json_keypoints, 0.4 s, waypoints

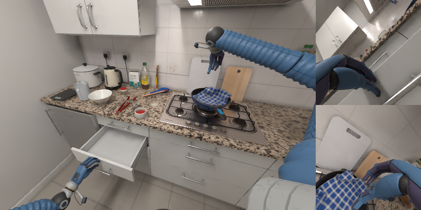R 628 -709 1237, 10 -11 -99, 27 -95 14, 56, tips 15 6 144, 24 77 142, 6 77 142, -9 32 71. L 675 111 695, 61 -62 -50, -35 35 -87, 14, tips 15 -26 145, 23 -56 142, 6 -55 142, -10 -57 137. Camera 84 -42 1462, 75 -38 -54, -45 -89 1
{"right": {"points": [614.9, -695.8, 1355.1, 617.2, -673.1, 1231.3, 637.8, -745.6, 1241.8], "thumb": [14.9, 5.6, 143.6], "index": [24.1, 76.7, 142.1], "middle": [6.0, 76.9, 142.2], "ring": [-8.9, 31.7, 70.6]}, "left": {"points": [601.7, 185.2, 754.6, 669.1, 117.2, 680.2, 681.2, 105.3, 709.9], "thumb": [15.0, -26.4, 144.6], "index": [22.7, -56.2, 142.5], "middle": [6.0, -55.1, 142.0], "ring": [-10.3, -56.9, 137.4]}}

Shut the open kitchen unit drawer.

{"right": {"points": [616.0, -695.3, 1355.3, 617.9, -672.6, 1231.5, 638.4, -745.7, 1242.1], "thumb": [14.9, 5.5, 143.6], "middle": [6.1, 77.5, 141.9], "ring": [-8.9, 31.6, 69.9]}, "left": {"points": [668.9, 117.9, 755.1, 735.9, 50.6, 679.6, 748.6, 38.1, 710.5], "thumb": [15.0, -26.5, 144.6], "index": [23.0, -57.2, 142.3], "middle": [6.0, -58.0, 143.1]}}
